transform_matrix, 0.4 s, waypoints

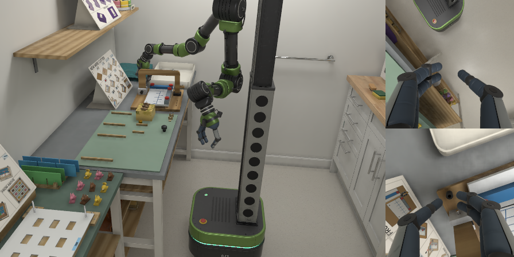R 638 -467 80, -3 3 -100, -98 22 3, 26, tips 0 -22 145, 12 21 147, -12 21 147. L 131 485 162, 0 -7 -100, -79 61 -4, 30, tips 0 24 145, 12 -23 147, -12 -23 147. Base. Camera 81 1879 949, 8 -89 -46, -99 -10 3
right matrix: -0.217 -0.976 -0.029 0.638 -0.976 0.216 0.031 -0.467 -0.024 0.035 -0.999 0.080; gripper: 0.026; thumb: 0.000 -0.022 0.145; index: 0.012 0.021 0.147; middle: -0.012 0.021 0.147
left matrix: -0.612 -0.791 -0.003 0.131 -0.789 0.611 -0.068 0.485 0.055 -0.039 -0.998 0.162; gripper: 0.030; thumb: 0.000 0.024 0.145; index: 0.012 -0.023 0.147; middle: -0.012 -0.023 0.147
base: 0.000 0.000 0.000

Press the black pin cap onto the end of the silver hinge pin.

right matrix: -0.217 -0.976 -0.030 0.637 -0.976 0.216 0.028 -0.466 -0.021 0.035 -0.999 0.070; gripper: 0.027; thumb: 0.000 -0.023 0.145
left matrix: -0.612 -0.791 -0.003 0.132 -0.789 0.611 -0.068 0.485 0.056 -0.039 -0.998 0.161; thumb: 0.000 0.025 0.145; middle: -0.012 -0.024 0.147
base: 0.000 -0.001 0.000
